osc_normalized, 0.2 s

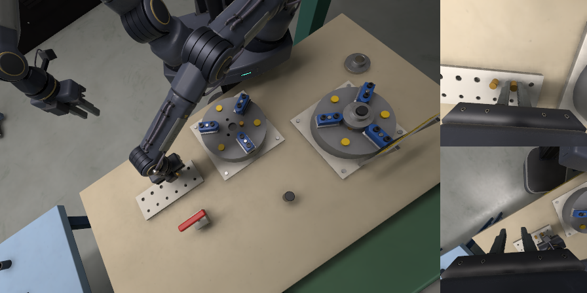R 301 -419 292, 0 1 -100, 1 100 1, 32. L 468 -258 40, 0 0 -100, -43 90 0, 15. Base. Camera 638 22 763, -31 -14 -94, 13 97 -19

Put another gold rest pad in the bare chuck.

[0.000, 0.000, 0.000, 0.000, 0.000, 0.000, 0.43, -0.016, 0.042, 0.159, 0.000, 0.000, 0.000, 1.00, 0.000, 0.000, 0.000]
